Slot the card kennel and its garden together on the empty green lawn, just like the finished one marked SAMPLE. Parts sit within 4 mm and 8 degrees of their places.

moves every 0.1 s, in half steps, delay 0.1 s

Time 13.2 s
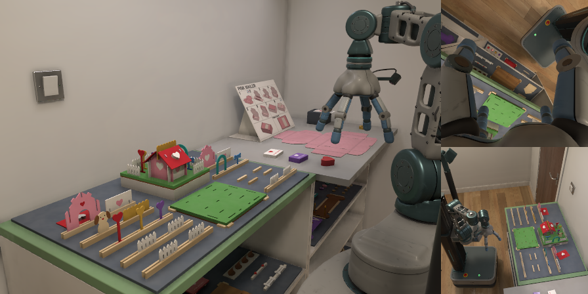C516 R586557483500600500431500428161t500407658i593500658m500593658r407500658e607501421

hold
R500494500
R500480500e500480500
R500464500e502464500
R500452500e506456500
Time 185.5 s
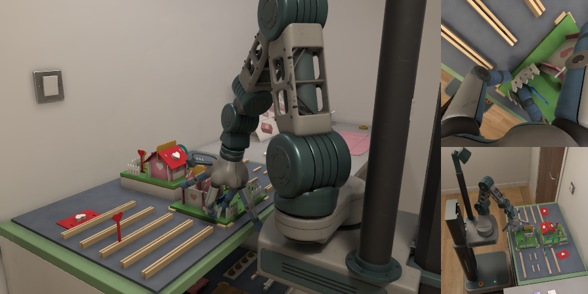C516 R498607471480597514557500582019t500481657i624500638m500519658r376500639e531488421

Rt500505500m500494500
Rt500505500m500494500
Rt500505500m500494500
Rt500505500m500494500
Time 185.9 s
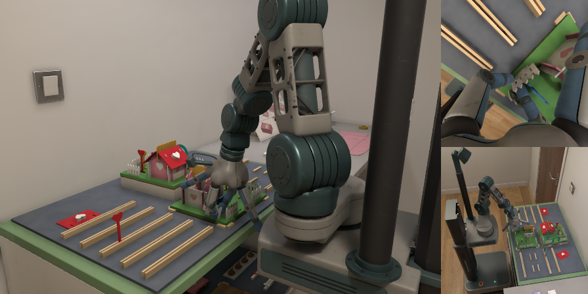C516 R498607471480597514557500582008t500486657i624500638m500513658r376500639e531488421

Rt500505500m500494500
Rt500505500m500495500
Rt500505497m500491495
Rt500516489i497500502m500474481r502500502
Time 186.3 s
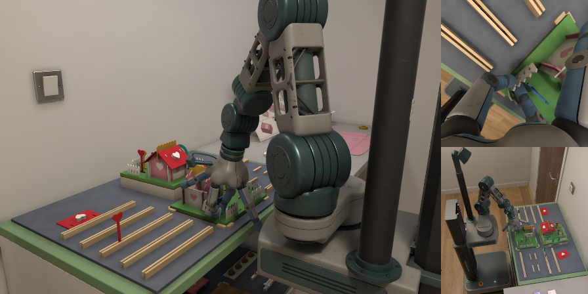C516 R498607471480597514557500582000t500491658i624500638m500509659r376500639e531488421

Rt500526480i494500505m500460465r506500505
Rt500529478i493500506m500458461r507500506
Rt500528479i493500505r507500505
Ri493500505r507500505
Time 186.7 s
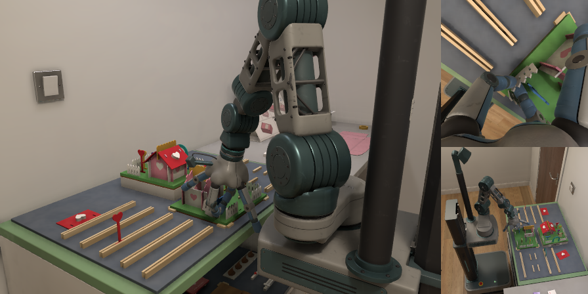C516 R498607471480597514557500582000t500492656i617500644m500507657r383500644e531488421

Rt500527479i493500505r507500505
R500498500i493500505r507500505
R500496500i493500505r507500505
R500492500i493500504r507500504
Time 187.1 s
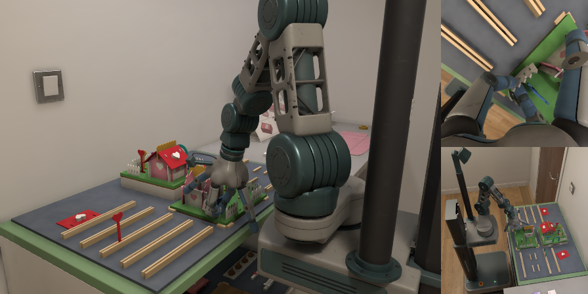C516 R498607471480597514557500582000t500492656i608500650m500507657r392500650e531488421

R500488500i493500504r506500504
R500486500497500495500
R498488500490500486500t500527480i495500503r504500502
R496492501484500479500r501500500
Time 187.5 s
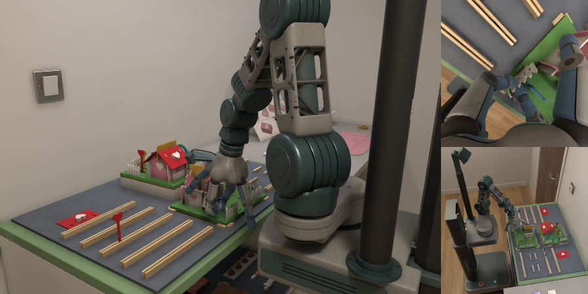C516 R498604471485598511557500582000t500492656i601500654m500507657r398500654e531488420

R496496501483500475500
R498498500487500481500i499500500r502500501
hold
hold
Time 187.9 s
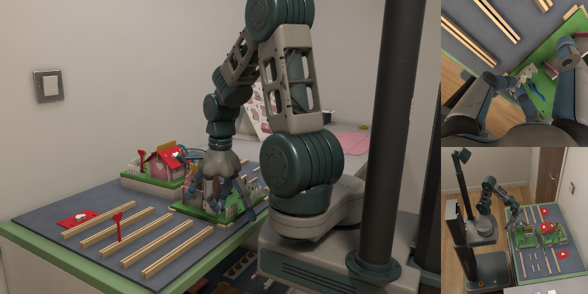C516 R498604471497600502557500582000t500492656i599500655m500507657r400500655e526489424

Ri498500500r502500501
hold
hold
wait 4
R500502500503500497500
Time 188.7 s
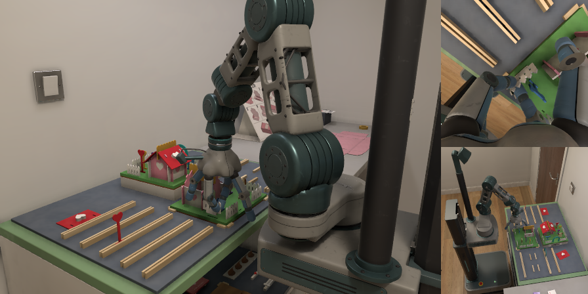C516 R498604471497600502557500582000t500492656i597500656m500507657r401500656e526489424

R502506500513498493500
R501506498514498490500
hold
R500504500504500499500
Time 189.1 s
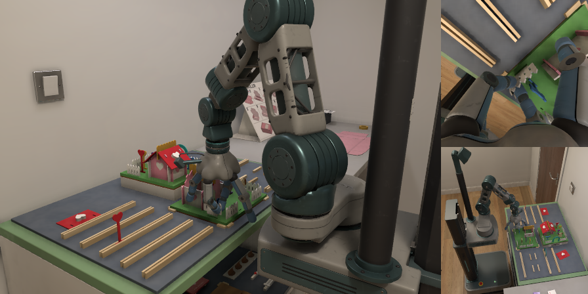C516 R499604471502600509556492583000t500492656i597500656m500507657r401500656e525489422

R500508502
R500510500500500500500
R500510500
R500500500
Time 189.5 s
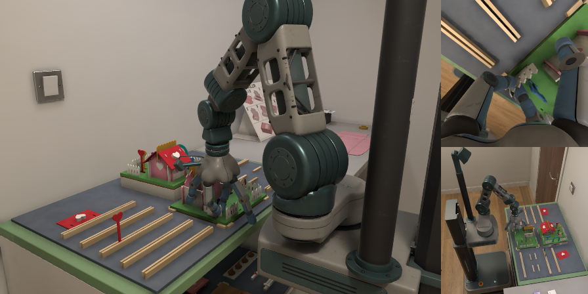C516 R499606471502600510556491582000t500492656i597500656m500507657r401500656e525489423

hold
hold
hold
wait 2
R500500500m500458460r501500500
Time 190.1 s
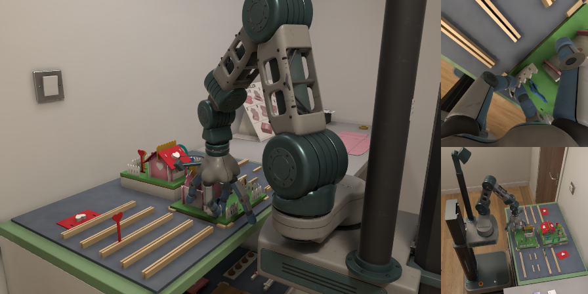C516 R499606471502600510556491582000t500492656i597500656m500507657r401500656e525489422

R498498500498500500500
R498496500494502501500
R498498500
R500504500
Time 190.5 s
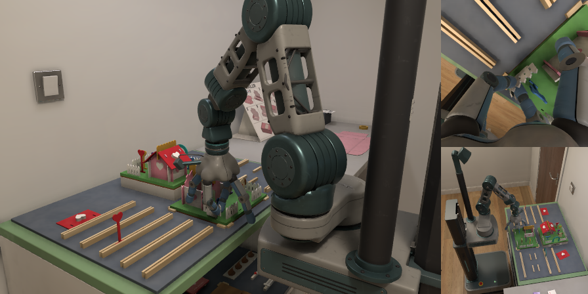C516 R498605471501600507557494582000t500492656i597500656m500507657r402500656e525489423

R500508500
R500510500
R500512500
R498512500500500502500
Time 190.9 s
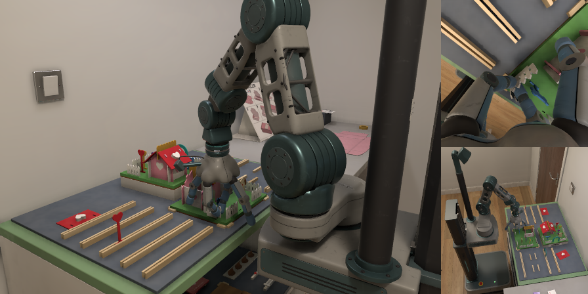C516 R498607471501600507557494582000t500492656i597500656m500507657r402500656e524490424

hold
R500500500500500500500
R500500500
hold
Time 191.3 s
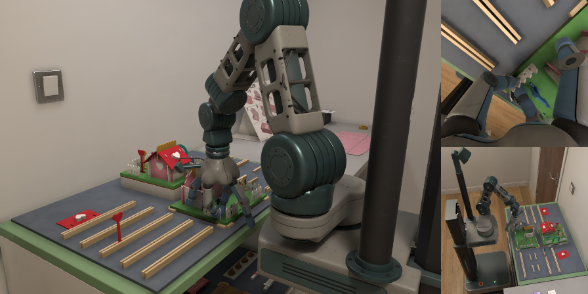C516 R498608471501600507557494582000t500492656i597500656m500507657r402500656e524490425

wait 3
Rt500525482m500459462
Rt500513493m500478485
Rt500499500m500501500
Rt500498500m500502500
R500500500t500496500m500504500
Rt500492500i509500496m500509499r491500495
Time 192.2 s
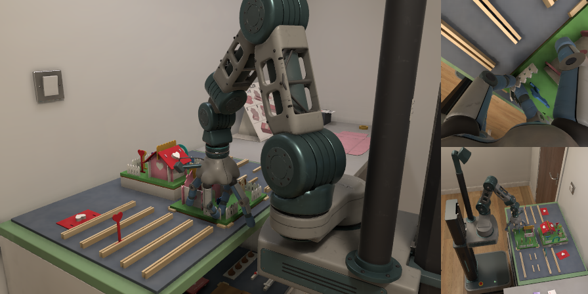C516 R498608471501600507557494582001t500490656i597500656m500510658r402500656e524490425

Rt500491500i517500491m500509499r485500491
Rt500496501i520500488m500506500r485500491
Rt500499501i517500488r487500491
Ri511500491r490500493
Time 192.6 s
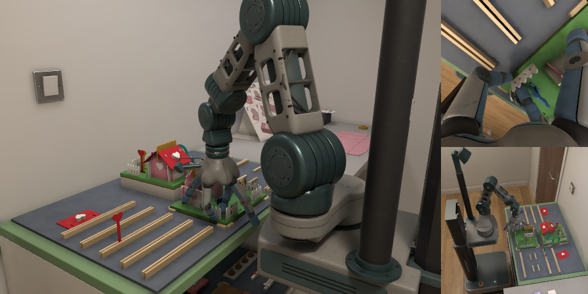C516 R498608471501600507557494582017t500482657i616500644m500518657r386500646e524490425

Ri507500494r492500494
Rr494500495
R500498500r495500496
R500488500i501500499
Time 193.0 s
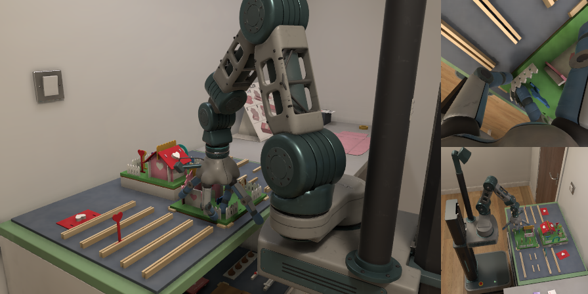C516 R498608471501600507557494582017t500482657i623500639m500518657r378500639e524490424

R500472500i501500499
R500450500498498500500
R500430502498494500500
R501408504494484500500
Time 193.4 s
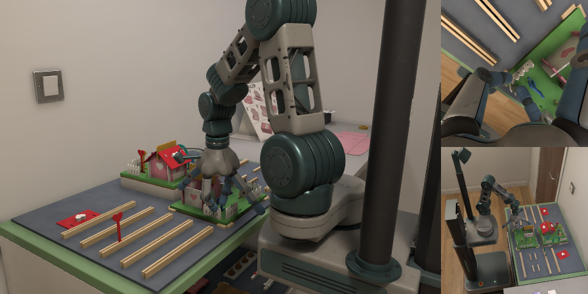C516 R498598471500600507555494583017t500482657i624500638m500518657r376500638e528488419

R500388508489472499500
R500386525489462499500
R501400545491456498500
R501456560496456499500
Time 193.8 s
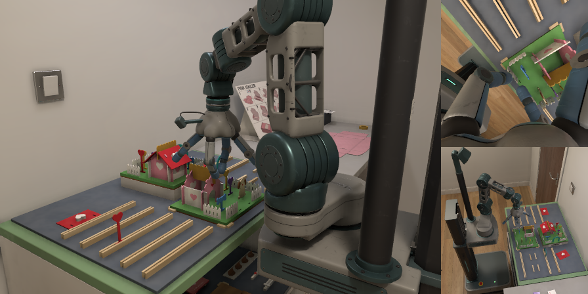C516 R498575476500600501532499595017t500482657i624500638m500518657r376500638e530486414

R500530566498460499500
R501568560498472499500
R502564547500484500500
R501540529
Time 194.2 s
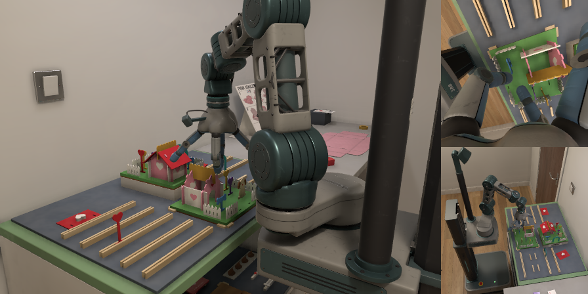C516 R499582487500600499512501599017t500482657i624500638m500518657r376500638e525487425

R503518512
hold
hold
hold
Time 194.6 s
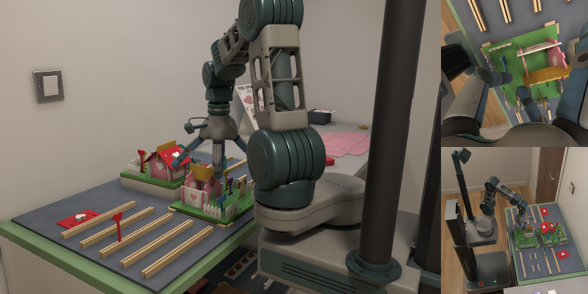C516 R499586489500600500511500599017t500482657i624500638m500518657r376500638e523488429

Rt500495502i498500502m500504502r502500502
Rt500476507i491500508m500524507r509500508
Rt500451506i480500514m500551506r520500514
Rt500442499i474500516m500564499r526500516
Rt500451493i478500512m500552493r522500512
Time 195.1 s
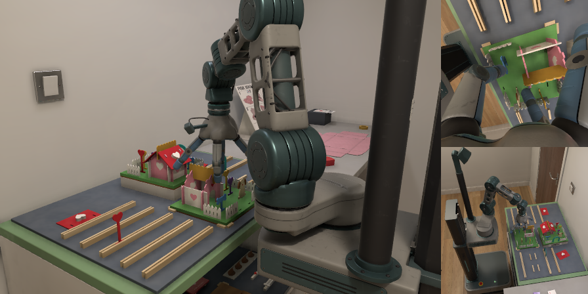C516 R499586489500600500511500599066t500456664i615500645m500541664r385500646e523488429

Rt500472493
Rm500513496
hold
Rt500500499i498500501m500500499r502500501
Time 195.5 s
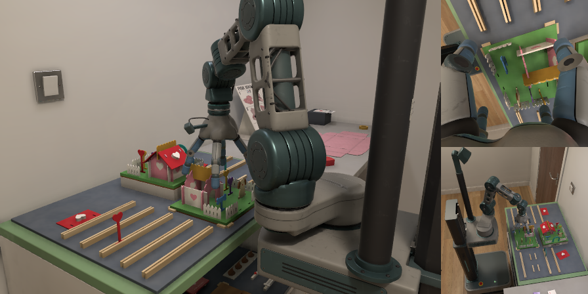C516 R499586489500600500511500599161t500407657i594500657m500593658r406500657e523488429

R498488500t500512500i487500500m500488500r513500500
R499470502500498500500t500513500r512500500
R501448506t500512500i489500499m500489499r510500499
R501428512500496500500t500512500i489500500m500489500r510500500
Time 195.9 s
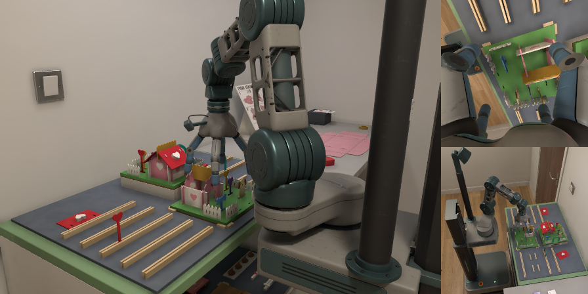C516 R499582489500600500510500600145t500419657i582500658m500582658r417500658e524488427

R500414531500494500500t500512500i488500500m500489500r511500500
R500404558500492500500t500512500i488500500m500488500r511500500
R502424588498490499500t500512500i488500500m500489500r511500500e480512565
R504458613498488499500t500512500i488500500m500488500r511500500
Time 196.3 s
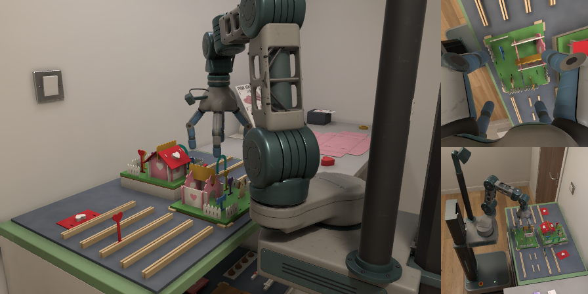C516 R499563498500600501505499600116t500434657i569500657m500569658r429500658e522488433

R505498625498486500500t500512500i488500500m500488500r511500500
R502526630500484500500t500512500i488500500m500488500r511500500
R504546627502486500500t500512500i488500500m500488500r511500500
R504558621502486501500t500512500i488500500m500488500r512500500
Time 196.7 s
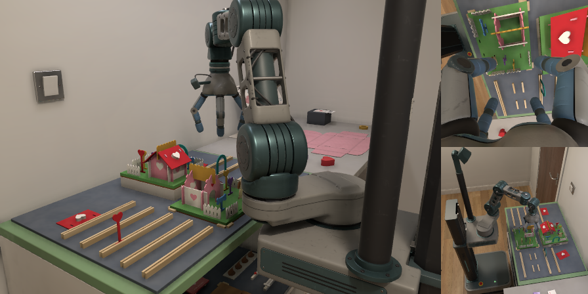C516 R500563524501600499495501600087t500450658i555500658m500555658r443500658e515494457

R505568616502486501500t500512500i488500500m500488500r512500500
R504576613502488501500t500512500i488500500m500488500r512500500
R502580605502490501500t500512500i487500500m500487500r513500500e491560601
R502584595502490501500t500512500i487500500m500487500r513500500
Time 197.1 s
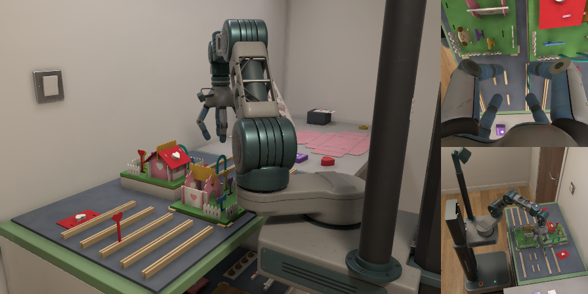C516 R501577548500600499486501599057t500465658i540500658m500541658r457500658e513505480

R502578574t500505500i487500500m500487500r513500500
R502566549502496500500t500505500i494500500m500492500r513500500
R500552525i494500500m500494500r506500500
R498540509t500501499i499500499m500498499r503500499
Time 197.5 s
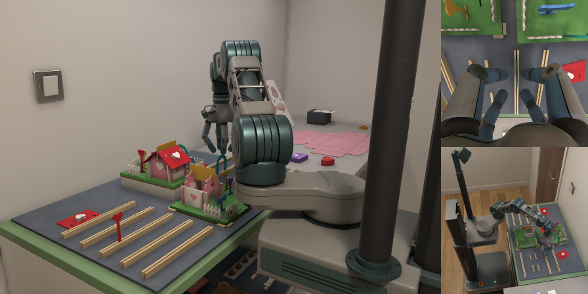C516 R501592561501600499482501598034t500474658i528500658m500527658r472500658e512513492

R500524502t500505498i491500497m500491497r508500497
Rt500501500i498500500m500498500r503500500
R500502500
Rr499500501
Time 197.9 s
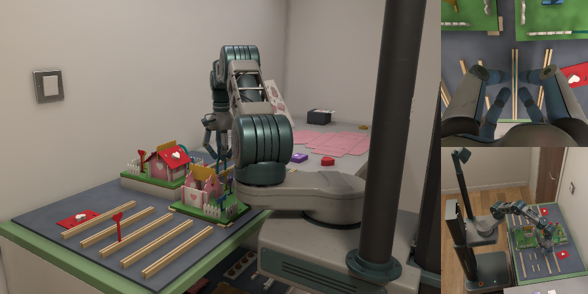C516 R501597562501600500481500598025t500478656i522500656m500522656r477500657e512514493

Rt500500501i500500501m500500501r501500500
Rt500505500i495500500m500495500r505500500
Rr505500500
Rt500506500i494500500m500494500r505500500
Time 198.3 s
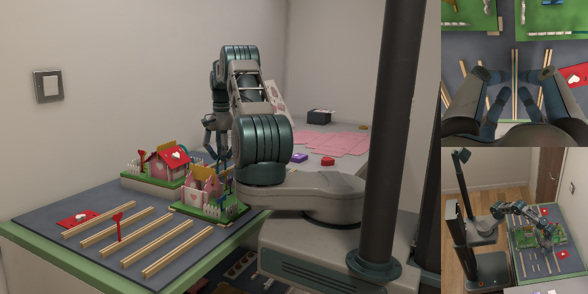C516 R501597562500600500481500598023t500479658i521500658m500521658r479500658e512514493

Rt500505500i495500500m500495500r505500500
Rt500505500i495500500m500495500r505500500
Rt500505500i495500500m500494500r505500500
Rt500505500i495500500m500494500r505500500
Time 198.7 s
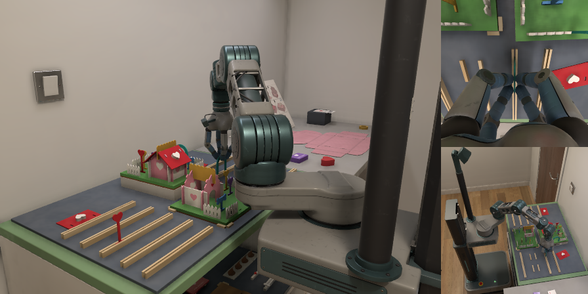C516 R501597562500600500481500598010t500486658i515500658m500515658r485500658e512514493

Rt500500499i499500500m500499500r506500500
R500498500t500505497i493500496m500493496r506500496
R500496500t500510494i485500491m500485491r513500491
R500486500t500514492i479500487m500478486r520500487
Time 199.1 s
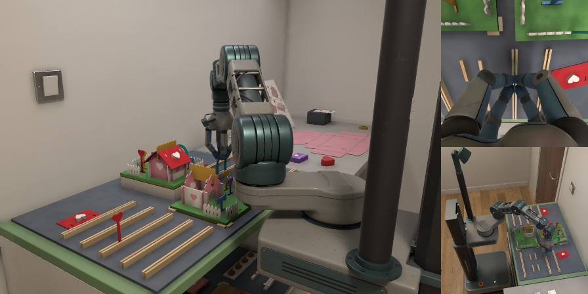C516 R501596562500600500481500598007t500487657i513500658m500513658r487500658e512514493

R500472500r520500488
R504462491
R506456476m500480488
R510448452
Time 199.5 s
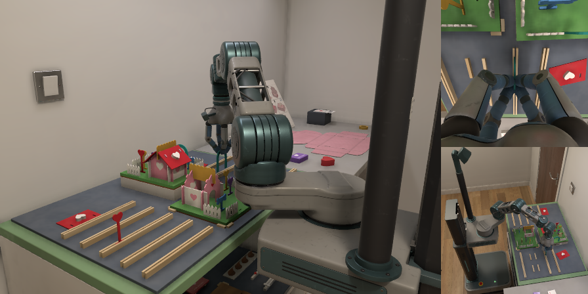C516 R501590561500600500481500598004t500489656i512500657m500512657r488500657e512512491

R513438431
R519432414
R521432406e517454405
R522436399e517458399
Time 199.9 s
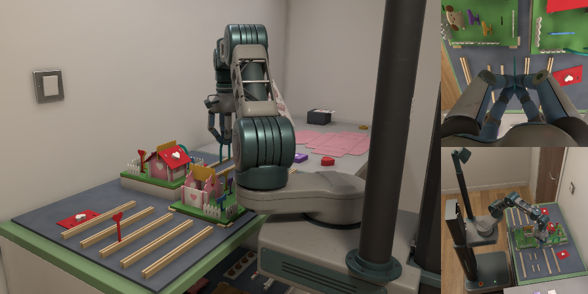C516 R505577546500600501481499598004t500489656i512500657m500512657r488500657e515502477

R523442395
R524448393
R524458391
R524474386
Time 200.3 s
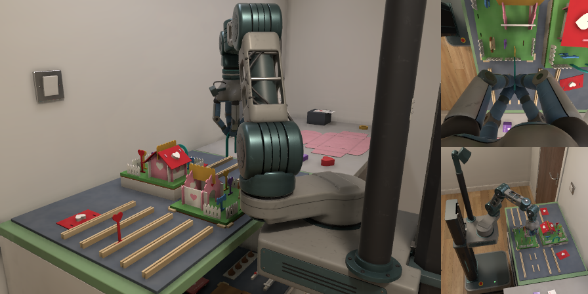C516 R510564520500600501481499598004t500489656i512500657m500512657r488500657e520491449

R526490384
R524520393
R521554406
R515580430
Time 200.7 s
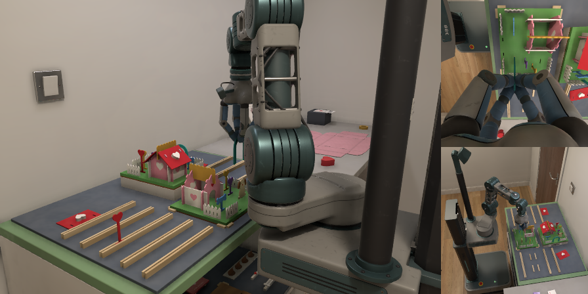C516 R514566500500600501481499598004t500489656i512500657m500512657r488500657e524488432

R509592454
R506584476
R503566489
R501546496e504508517
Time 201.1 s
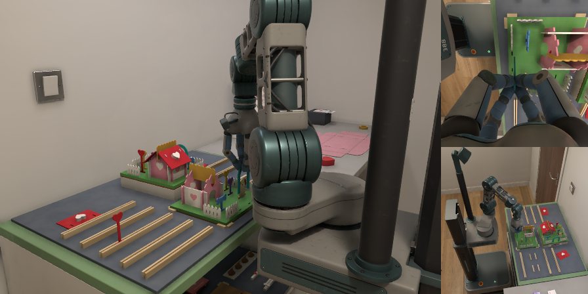C516 R516586491500600500481500598004t500489656i512500657m500512657r489500657e527488428

R500534498
R500520500
hold
hold
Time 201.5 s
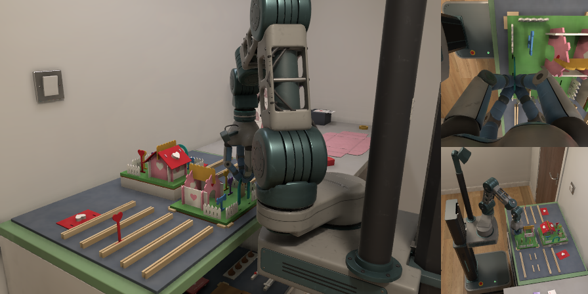C516 R516591491500600500481500598004t500489656i512500657m500512657r489500657e527489430

hold
hold
hold
R501502498
R505504495500502502500
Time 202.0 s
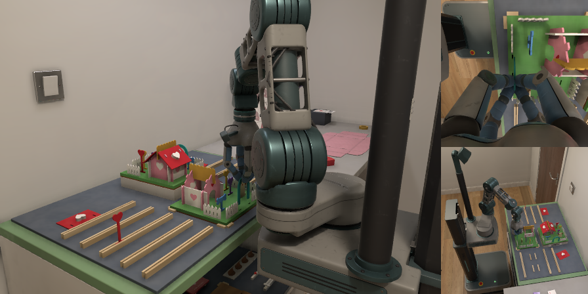C516 R516591491500600500481500598004t500489656i512500657m500512657r489500657e527489430

R506506492
R505506495
R504508499
R502510500498500500500e492498508
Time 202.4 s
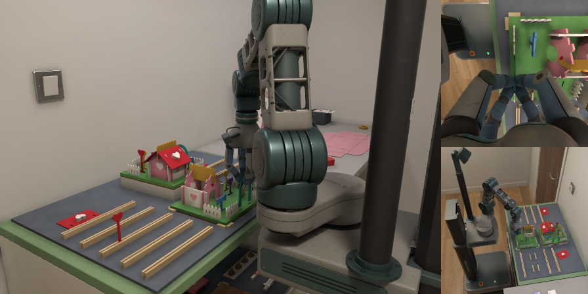C516 R517592490500600500482500598004t500489656i512500657m500512657r489500657e528488430

R500510500t500511494m500480487
R499510502
R500510500
R500510500
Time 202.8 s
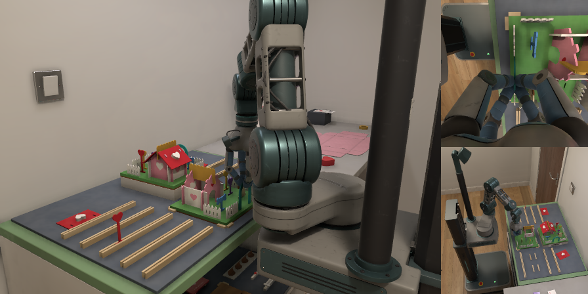C516 R517594490499600499482500598004t500489656i512500657m500511657r489500657e526488431

R500512500
hold
R500504500
hold
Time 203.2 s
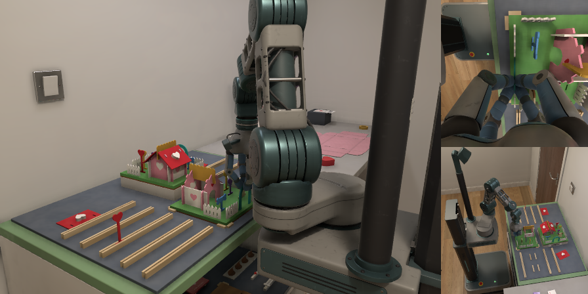C516 R517596490499600500482500598004t500489656i512500656m500511657r489500657e526489432

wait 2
Rt500506498i490500495m500489495r510500495
Rt500501500i499500500m500499500r501500500
Rt500498500i502500500m500502500r498500500
Rt500496499i504500499m500504499r496500499
Rt500489499i511500499m500511499r489500499
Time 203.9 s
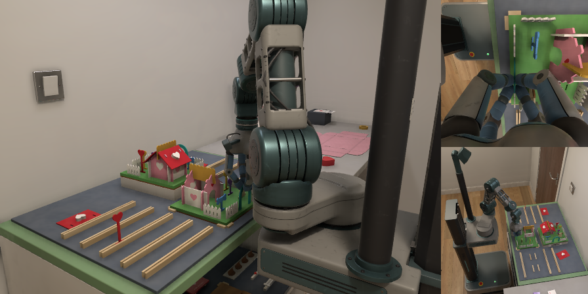C516 R517596490499600500482500598008t500487657i514500657m500514657r487500657e526489432

Rt500484500i516500500m500516500r484500500
Rt500488501i512500501m500512501r488500501
Rt500495501i506500501m500506501r494500501
Rm500501500
